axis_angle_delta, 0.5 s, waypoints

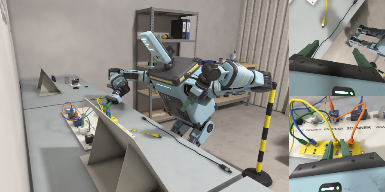R 597 -72 927, 81 21 -54, 25 -97 0, 24. L 313 393 1035, 20 -43 -88, -90 -43 1, 110. Base. Camera 1016 1109 1354, -51 -82 -27, -85 52 1

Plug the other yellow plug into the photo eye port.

right position: -3.6 -1.0 2.6; rotation: 0.04 0.78 -0.62 0.7; gripper: 2.4
left position: 0.0 0.0 0.0
base: 0.0 0.0 0.0
